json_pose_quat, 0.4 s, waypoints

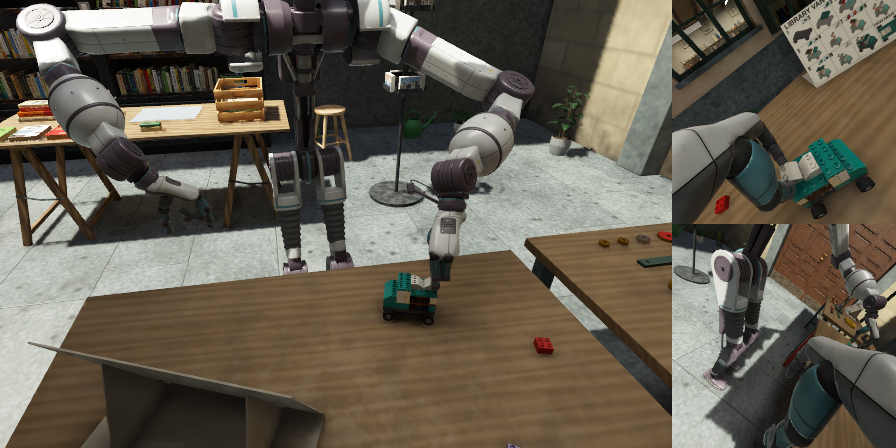R 276 -412 144, 1 0 -100, -2 100 0, 59, tips 21 4 153, 21 112 154, 9 55 92. L 654 164 113, 0 0 -100, -90 43 0, 13, tips 22 -35 153, 23 -80 154, 9 -56 78. Base. Camera 1313 -267 723, -83 23 -52, 27 96 -1
{"right": {"position": [0.276, -0.412, 0.144], "rotation": [0.004, -0.009, 1.000, 0.000], "gripper": 0.059, "thumb": [0.021, 0.004, 0.153], "index": [0.021, 0.112, 0.154], "middle": [0.009, 0.055, 0.092]}, "left": {"position": [0.654, 0.164, 0.113], "rotation": [0.001, -0.535, 0.845, 0.000], "gripper": 0.013, "thumb": [0.022, -0.035, 0.153], "index": [0.023, -0.080, 0.154], "middle": [0.009, -0.056, 0.078]}, "base": [0.000, 0.000, 0.000]}

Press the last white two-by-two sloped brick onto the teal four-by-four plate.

{"left": {"position": [0.654, 0.164, 0.111], "gripper": 0.000, "thumb": [0.025, -0.062, 0.144], "index": [0.028, -0.052, 0.144]}}
